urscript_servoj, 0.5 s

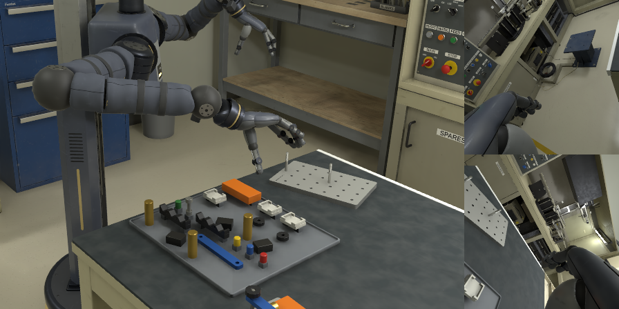R joints 74 115 -79 123 105 -24 -45, 431 -472 214, 50 -20 -84, 74 61 29, 96, tips 15 -12 123, 21 106 124, 4 106 125, -13 107 122, -28 104 102. L joints 49 68 -19 135 71 -101 50, 422 293 256, 0 0 -100, -100 0 0, 96, tips 15 12 123, 21 -106 124, 4 -106 125, -12 -107 122, -28 -104 102. Torso joints 561. Base. Camera 275 -1794 802, 4 91 -41, 100 -3 3
servoj([1.2987, 2.0008, -1.3806, 2.1394, 1.8412, -0.4198, -0.7834]) # right
rq_move(0) # right
set_thumb([0.015, -0.012, 0.123]) # right
set_index([0.021, 0.106, 0.124]) # right
set_middle([0.004, 0.106, 0.125]) # right
set_ring([-0.013, 0.107, 0.122]) # right
set_little([-0.028, 0.104, 0.102]) # right
servoj([0.8581, 1.1857, -0.3322, 2.3637, 1.2326, -1.7661, 0.8651]) # left
rq_move(0) # left
set_thumb([0.015, 0.012, 0.123]) # left
set_index([0.021, -0.106, 0.124]) # left
set_middle([0.004, -0.106, 0.125]) # left
set_ring([-0.012, -0.107, 0.122]) # left
set_little([-0.028, -0.104, 0.102]) # left
set_torso([0.561])
set_base([0.000, 0.000, 0.0000])

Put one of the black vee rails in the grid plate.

servoj([1.3292, 2.0792, -1.3930, 2.0795, 2.0437, -0.8025, -0.8619]) # right
servoj([0.8639, 1.1839, -0.3325, 2.3617, 1.2352, -1.7703, 0.8642]) # left
set_torso([0.559])
set_base([0.000, 0.000, 0.0001])
